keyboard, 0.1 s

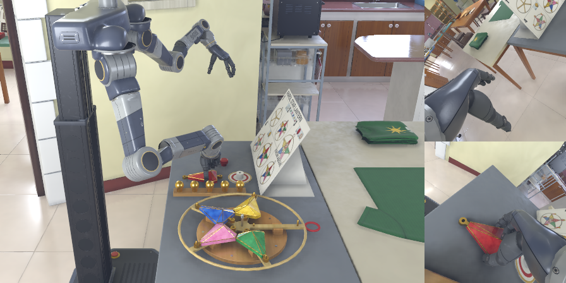R -18 856 1522, 0 100 0, -4 0 100, 45, tips 15 6 125, 15 89 126, 6 43 74, -10 40 66, -21 39 59. L 43 651 2171, -1 100 0, -91 0 42, 96, tips 15 12 123, 21 -106 124, 4 -106 125, -13 -107 122, -28 -104 102. Base. Camera 1650, 0 43 91, 100 -1 0

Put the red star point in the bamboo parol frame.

R> x16 thumb 0 2 0 index 0 -2 0
